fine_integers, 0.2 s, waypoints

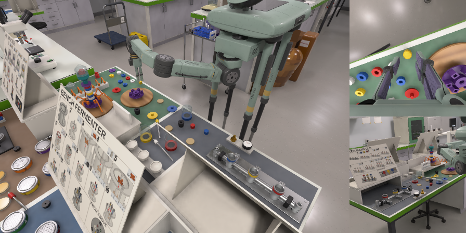R 455 -537 56, 0 0 -100, 34 94 0, 39. Base. Camera 1098 486 729, -52 -54 -66, -71 70 -2
45548,-53723,5561,-5476,-30903,8,3949,0,0,0

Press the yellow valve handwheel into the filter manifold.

45049,-53658,4560,-5471,-30901,10,3949,2,-2,0
